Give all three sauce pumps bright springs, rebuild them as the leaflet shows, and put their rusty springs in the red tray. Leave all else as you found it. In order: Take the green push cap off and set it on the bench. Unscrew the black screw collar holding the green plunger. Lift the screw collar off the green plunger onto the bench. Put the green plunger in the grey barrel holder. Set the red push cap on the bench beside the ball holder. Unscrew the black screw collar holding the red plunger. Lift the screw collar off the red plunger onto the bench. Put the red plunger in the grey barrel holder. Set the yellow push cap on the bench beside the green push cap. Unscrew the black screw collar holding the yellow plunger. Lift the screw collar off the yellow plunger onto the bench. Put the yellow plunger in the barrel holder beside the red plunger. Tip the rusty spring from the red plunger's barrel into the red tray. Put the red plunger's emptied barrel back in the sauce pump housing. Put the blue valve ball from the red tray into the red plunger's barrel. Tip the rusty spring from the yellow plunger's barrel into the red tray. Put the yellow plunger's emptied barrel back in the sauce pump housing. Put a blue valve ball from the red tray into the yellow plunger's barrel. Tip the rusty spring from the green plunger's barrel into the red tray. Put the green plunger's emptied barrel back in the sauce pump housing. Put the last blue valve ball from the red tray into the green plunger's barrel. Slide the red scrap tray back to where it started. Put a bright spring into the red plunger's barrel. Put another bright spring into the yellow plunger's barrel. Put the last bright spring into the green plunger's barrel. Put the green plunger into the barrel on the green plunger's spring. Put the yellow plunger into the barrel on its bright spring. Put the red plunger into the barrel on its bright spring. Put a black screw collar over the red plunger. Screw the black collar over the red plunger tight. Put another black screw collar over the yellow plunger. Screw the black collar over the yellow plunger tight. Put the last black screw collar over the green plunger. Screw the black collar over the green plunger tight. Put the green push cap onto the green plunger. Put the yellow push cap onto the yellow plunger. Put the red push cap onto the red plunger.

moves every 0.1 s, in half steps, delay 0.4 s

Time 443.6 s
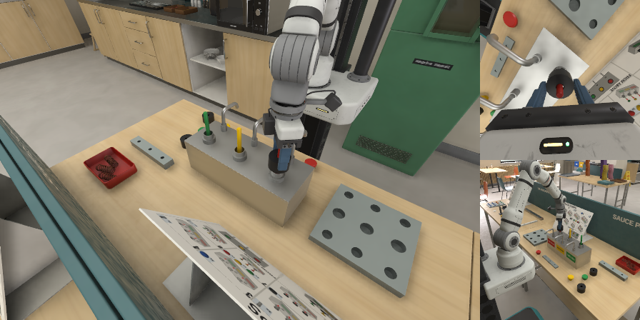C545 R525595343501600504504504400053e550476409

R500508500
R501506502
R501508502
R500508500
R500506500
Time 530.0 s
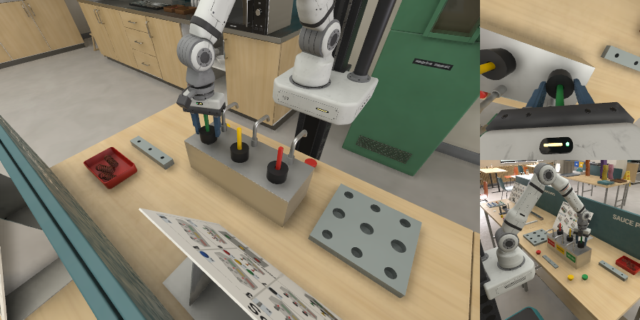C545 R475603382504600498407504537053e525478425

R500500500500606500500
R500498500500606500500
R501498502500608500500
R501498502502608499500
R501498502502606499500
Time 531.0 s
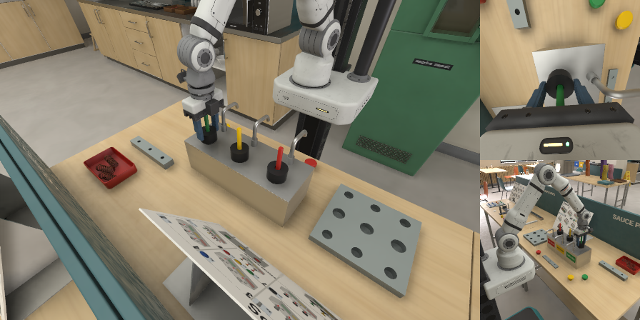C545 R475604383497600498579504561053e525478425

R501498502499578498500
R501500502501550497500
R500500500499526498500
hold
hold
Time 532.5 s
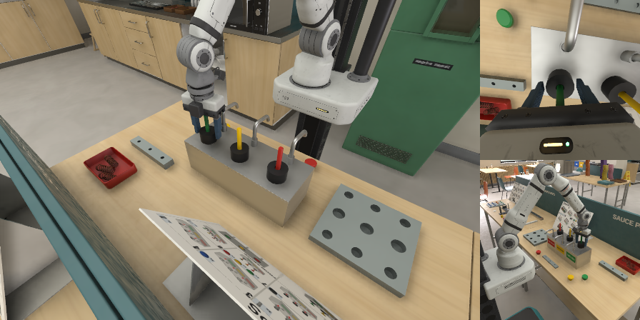C545 R476604383497600502590503457064e525478425

R500500500500394500500
R500500500500394500500
R501500502500394500500
R501500502499392498500
R500500500499392498500
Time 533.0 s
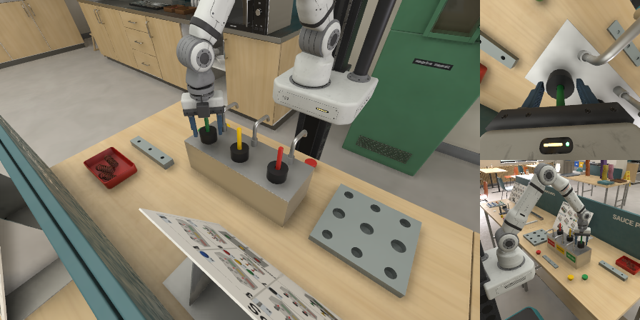C545 R475604383497600499596503529064e525478424

R500500500500394500500
R502500499498394501500
R502498499498394501500
R498498501500394500500
R498500501500394500500
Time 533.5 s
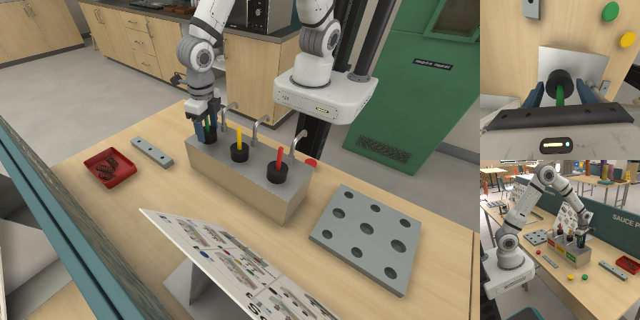C545 R475604383499600497527504596064e524478424

R500500500500394500500
R500500500500394500500
R500500500500392500500
R501500502500392500500
R503500501500394500500
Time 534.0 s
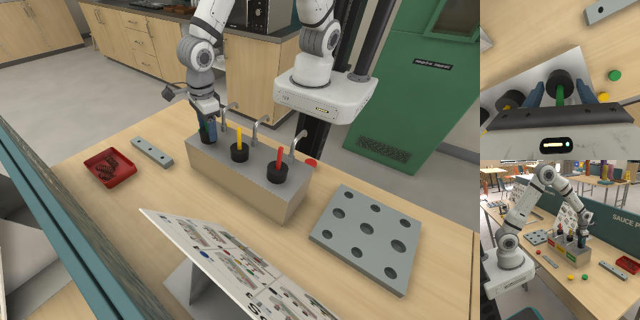C545 R474604382503600497434504575064e525478425

R502500499500394500500
R500500500500394500500
R500500500500394500500
R500498500498394501500
R500498500498394501500
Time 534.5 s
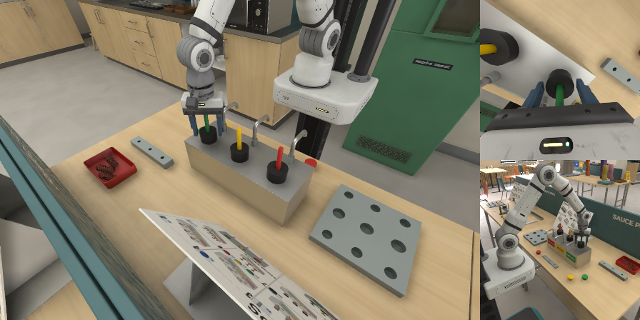C545 R475604382504600500401504484064e524478424

R501500502500394500500
R500500500500394500500
R500498500500398500500
R500498500500422500500
R500500500500450500500
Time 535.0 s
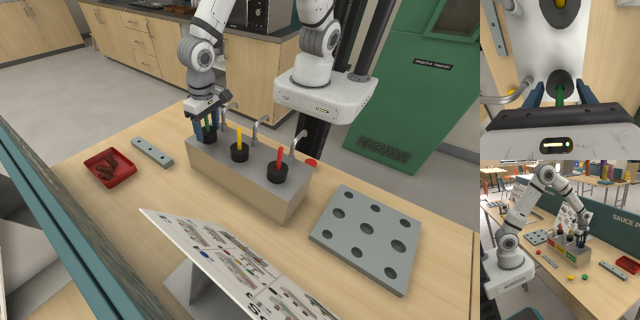C545 R476604382502600503451504413064e525478425

R500500500500476500500
R500500500500492500500
hold
R500500500500500500460
R500500500500500500460
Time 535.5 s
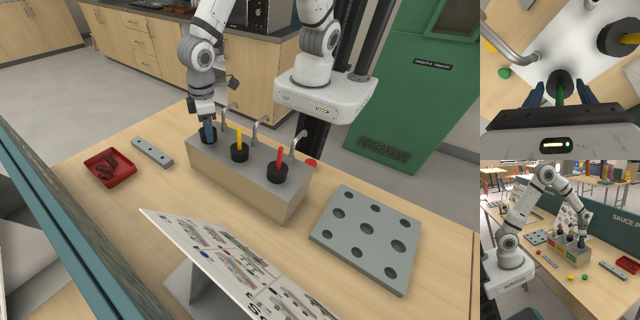C545 R476604382499600504530504405064e525478424

R500500500500500500460
R500498500500502500460
R500498500500502500490
R500498500500500500490
R500500500500502500490
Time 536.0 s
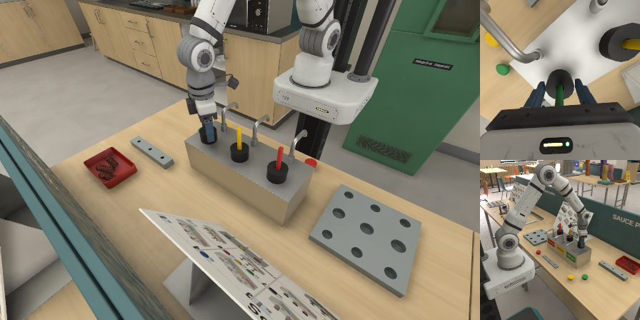C545 R476604382499600504531504405053e525478424

R500500500500516500500
R500502500500536500500
R500502500500566500500
R500502500500592500500
R500502500500604500500
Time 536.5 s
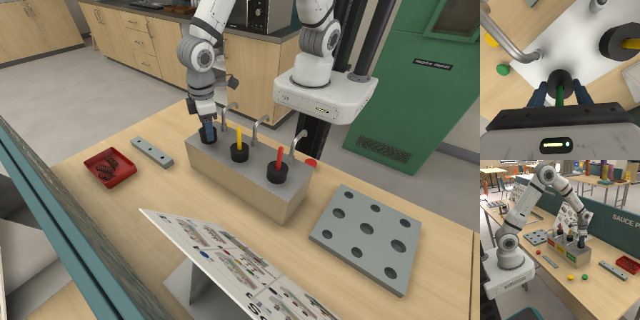C545 R476604382499600504530504405052e525478424

R500502500500606500500
R500500500500606500500
R500500500500606500500
R500500500500608500500
R500500500500608500500
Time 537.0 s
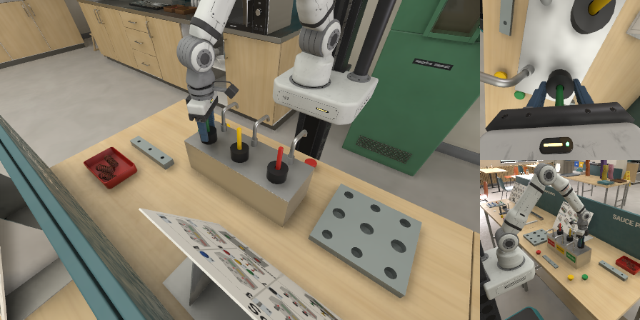C545 R476604382502600504465504406052e524478424

R500500500500606500500
R500500500502606499500
R501500502502606499500
R501498502500606500500
R501498502500608500500
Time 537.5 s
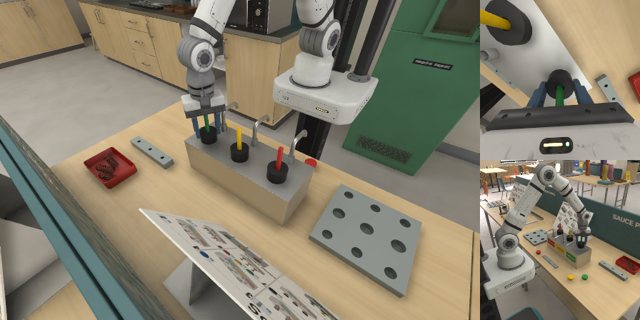C545 R475604382504600500401504489052e524478424

R501498502500608500500
R501498502500606500500
R501498502502606499500
R501498502502606499500
R501498502502606499500
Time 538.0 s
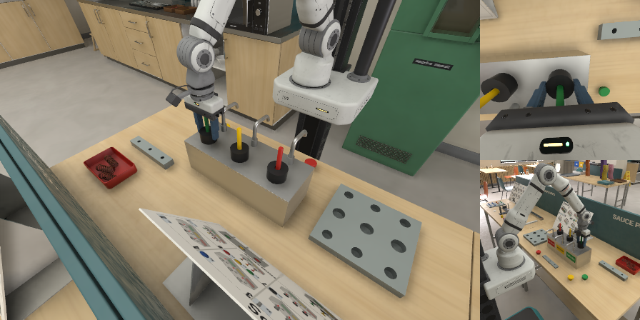C545 R475604382503600497429504571052e524478424

R501498502502608499500
R501498502502608499500
R501498502502606499500
R503498501502606499500
R502498499502606499500
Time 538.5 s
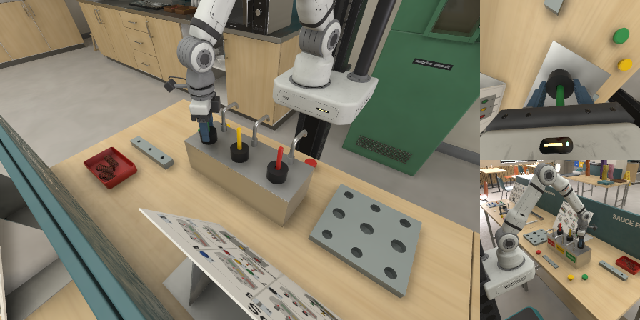C545 R475604383499600496531504595052e524478425

R500498500501606497500
R500498500501608497500
R500498500499604498500
R500498500499578498500
R500500500499550498500
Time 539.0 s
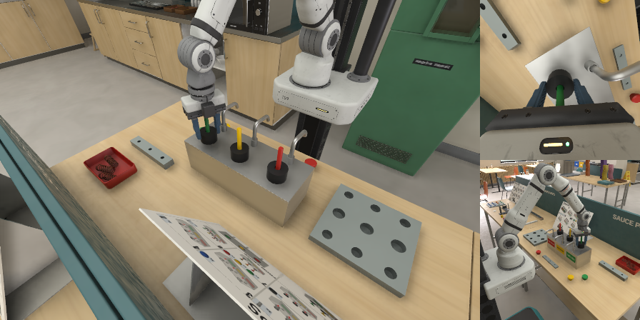C545 R475604383496600499597504525052e524478424

R500500500499526498500
hold
hold
R500500500499500498514
R500500500499500498512
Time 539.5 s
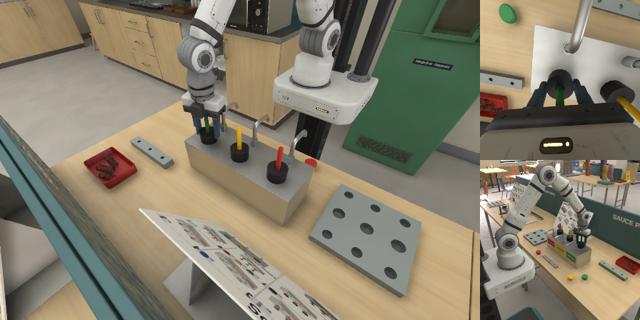C545 R476604383497600502590504456052e524478424

hold
hold
hold
hold
R500500500500496500500
R500500500500484500500
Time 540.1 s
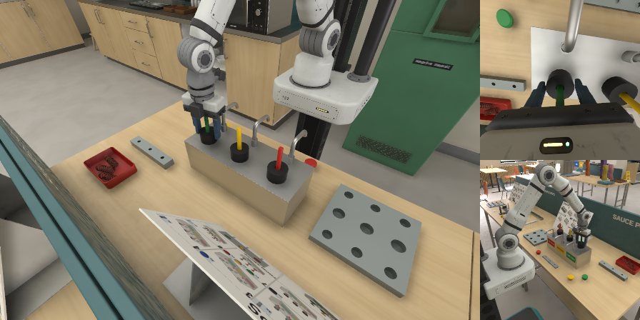C545 R476604383497600502589504454064e524478424

R500500500500464500500
R501500502500434500500
R501498502500408500500
R502498499498396501500
R502500499498394501500
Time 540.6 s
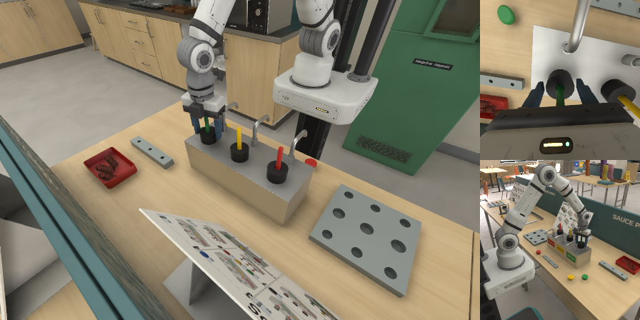C545 R476605383497600502594503467064e524479424

R500500500500394500500
R500498500500394500500
R500498500500394500500
R500500500500392500500
R500500500500392500500
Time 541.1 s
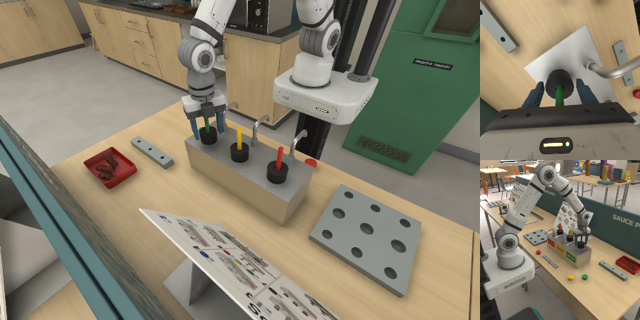C545 R475604383497600498588504548064e524478424

R500500500500394500500
R499498503500394500500
R499498503500394500500
R500500500500394500500
R502502499500394500500
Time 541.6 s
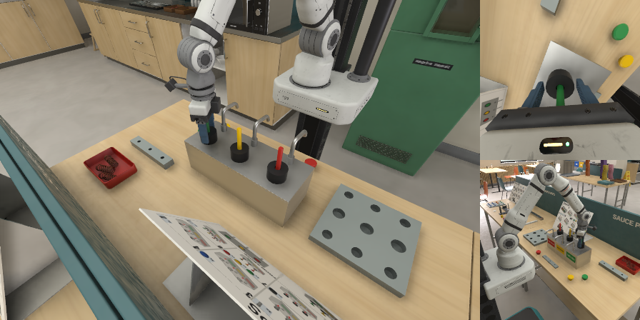C545 R475604383500600496497504600064e524478424

R500500500500394500500
R500500500500394500500
R500500500500394500500
R500500500500392500500
R500498500500392500500
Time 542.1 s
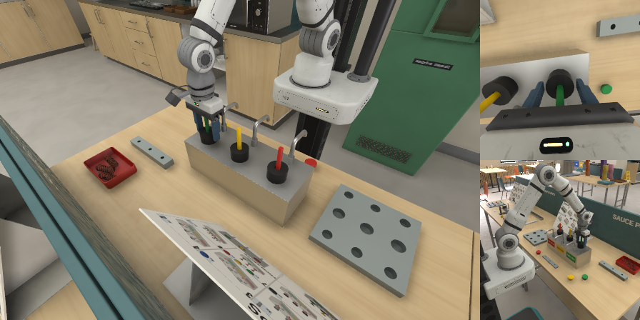C545 R475604382503600498414504552064e524478424

R501498502500394500500
R500498500500394500500
R500500500500394500500
R500500500500394500500
R500500500500394500500
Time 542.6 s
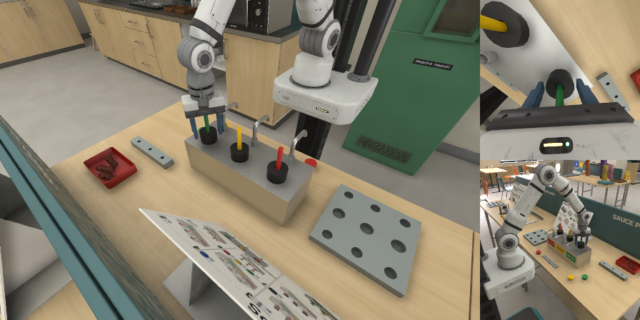C545 R475604382504600502411504455064e524478424

R500500500499394498500
R500500500499398498500
R500500500498422501500
R502498499498450501500
R502498499500476500500
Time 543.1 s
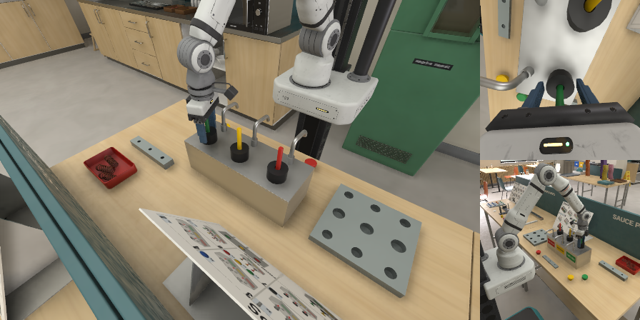C545 R476604382501600504479504402064e524478424

R500500500500492500500
hold
R501500502500500500460
R501498502500500500460
R500498500500502500460
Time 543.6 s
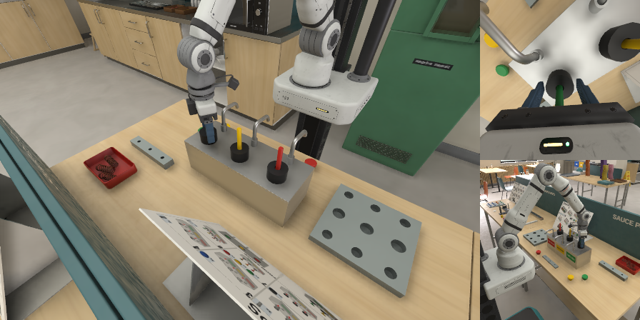C545 R476604382500600504531504405064e524478424

R500500500500502500460
R500500500500502500490
R500500500500516500490
R500502500500536500490
R500502500500564500500
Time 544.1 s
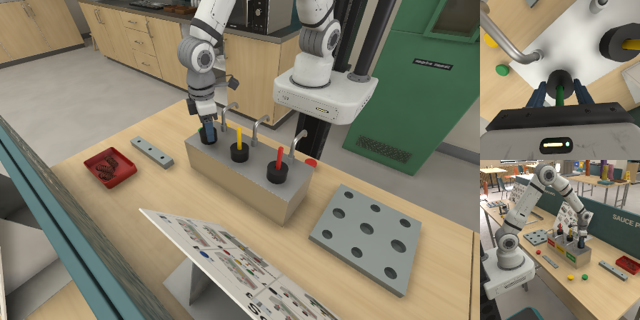C545 R476604382499600504531504405053e524478424

R498502501500588500500
R498502501500600500500
R498502501500604500500
R498502501500604500500
R498502501502604499500
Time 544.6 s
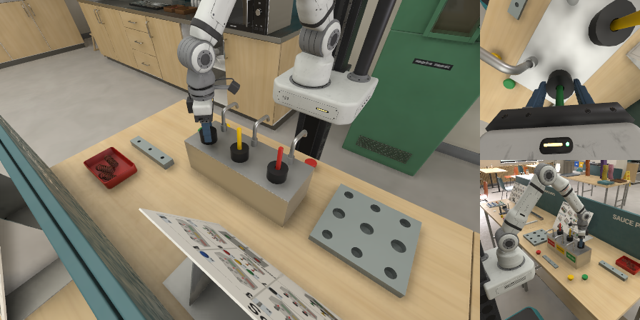C545 R476604382501600504496504400053e524478424

R499502503502604499500
R499500503502604499500
R501500502502604499500
R501500502502602499500
R501500502502602499500
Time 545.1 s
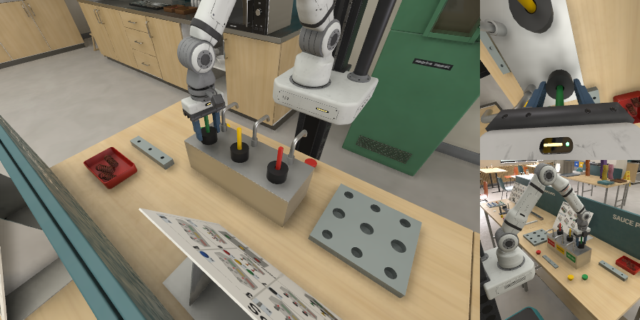C545 R475604382504600501411504455053e524478424

R501500502502604499500
R501500502502604499500
R501500502500602500500
R501500502500602500500
R501500502500604500500
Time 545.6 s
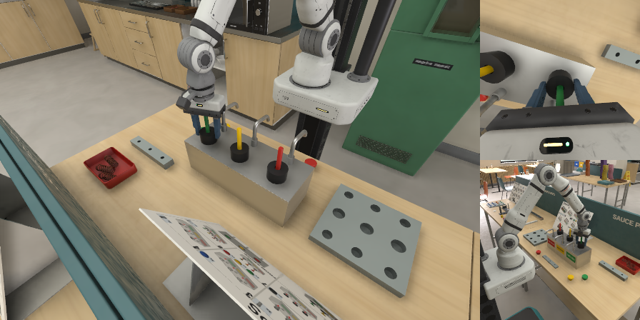C545 R474605382503600498413504548053e524478424

R503498501499604498500
R503498501500598500500
R503498501500576500500
R502500499499552498500
R503500501499538498500
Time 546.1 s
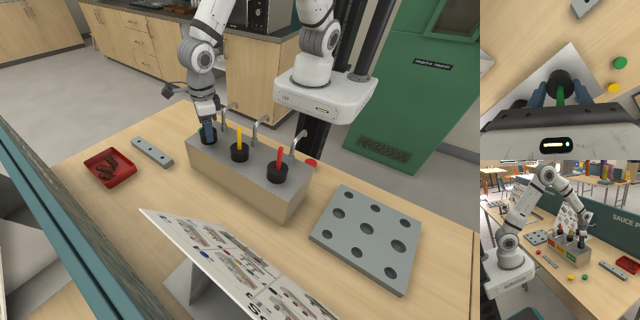C545 R474605383500600496490504599053e524478424

R503500501500530500500
R503500501500524500500
R503500501500522500500
R503500501500518500500
R503500501500516500500
